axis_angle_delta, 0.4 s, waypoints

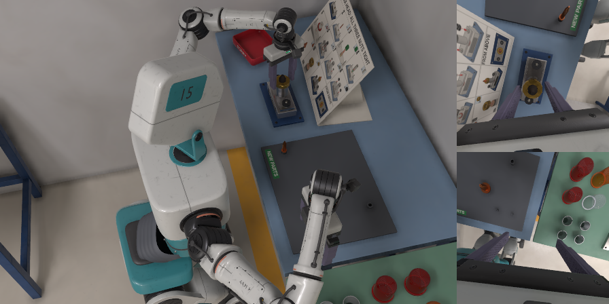R 320 -299 173, 0 0 -100, 0 -100 0, 128. L 474 312 108, 0 0 -100, -97 -23 0, 64. Base. Camera -43 -844 1425, 15 57 -81, 95 -32 -4

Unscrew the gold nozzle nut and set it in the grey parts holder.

right position: 0.0 0.0 0.0; rotation: 0.19 0.92 0.34 0.1
left position: 0.0 0.0 0.0; rotation: 0.00 0.00 -1.00 50.9
base: 0.0 0.0 0.0
